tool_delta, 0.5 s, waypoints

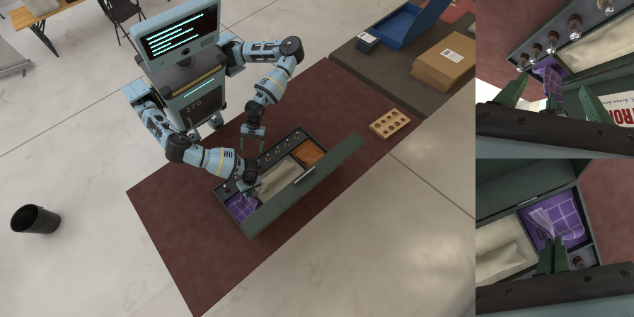R -44 1076 341, -10 96 -25, -86 -21 -46, 3. L -18 996 557, -11 87 -49, 97 0 -22, 85. Base. Camera 2036, -8 89 45, 100 9 0

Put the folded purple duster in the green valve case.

R495480512497500497498 L500500500 B500500500
